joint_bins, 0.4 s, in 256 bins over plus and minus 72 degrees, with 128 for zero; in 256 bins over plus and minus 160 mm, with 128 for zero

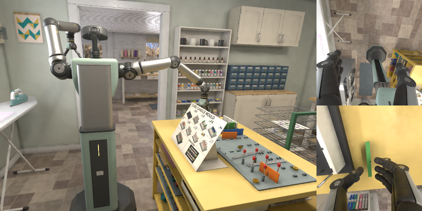R joints 31 110 -104 59 -26 46 -21, 22 -861 933, -1 0 -100, 6 100 0, 25, tips 0 -22 145, 23 21 146, 0 21 147, -23 21 146. L joints 159 14 -146 82 -84 67 -144, 509 229 1362, 0 0 -100, 0 -100 0, 126, tips 0 76 145, 23 -74 147, 0 -74 147, -23 -74 147. Torso joints 784. Base. Camera -1389 -95 1432, 93 -24 -26, -24 -97 3

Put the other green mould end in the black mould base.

142 118 109 122 139 126 135 52 128 128 128 128 128 128 128 128 128 128 128 128 128 128 128 128 128 128 128 255 128 128 128 128 128 128 128 128 128 128 128 128 128 128 128 128
